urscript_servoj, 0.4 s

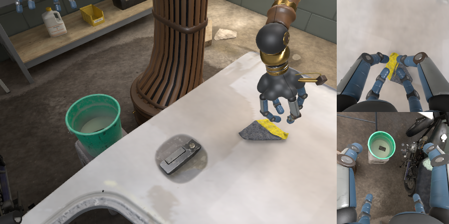R joints 28 70 -61 119 70 -99 119, 637 35 1153, 29 38 -88, 76 -65 -3, 195, tips 0 -110 179, 109 0 179, 0 109 179, -109 0 179. L joints 107 107 -120 95 -99 64 54, 275 933 959, -16 36 -92, 49 84 24, 34, tips 0 27 179, 27 0 179, 0 -27 179, -26 0 179. Torso joints 331. Camera 908 1099 1599, -42 -52 -75, -75 66 -4
servoj([0.4951, 1.2171, -1.0651, 2.0791, 1.2151, -1.7272, 2.0811]) # right
rq_move(0) # right
set_thumb([0.000, -0.110, 0.179]) # right
set_index([0.109, 0.000, 0.179]) # right
set_middle([0.000, 0.109, 0.179]) # right
set_ring([-0.109, 0.000, 0.179]) # right
servoj([1.8638, 1.8658, -2.0913, 1.6658, -1.7344, 1.1111, 0.9422]) # left
rq_move(210) # left
set_thumb([0.000, 0.027, 0.179]) # left
set_index([0.027, 0.000, 0.179]) # left
set_middle([0.000, -0.027, 0.179]) # left
set_ring([-0.026, 0.000, 0.179]) # left
set_torso([0.331])

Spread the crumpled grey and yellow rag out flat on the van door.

servoj([0.4939, 1.2177, -1.0649, 2.0804, 1.2150, -1.7277, 2.0829]) # right
servoj([1.8285, 1.8837, -2.0433, 1.7239, -1.6847, 1.1545, 1.1009]) # left
